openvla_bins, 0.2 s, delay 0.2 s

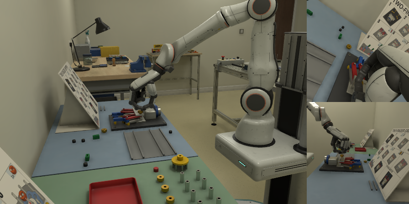R -49 41 1227, 2 96 27, -100 4 -8, 0, tips 23 58 154, 27 72 155, 9 64 90, -14 61 81, -31 59 73. Base. Camera 1264, -2 -96 -28

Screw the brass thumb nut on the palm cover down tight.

126 127 129 127 135 130 34 128 127 127 128 130 128 128 128 128 128 127 128 128 128 128 128 128 128
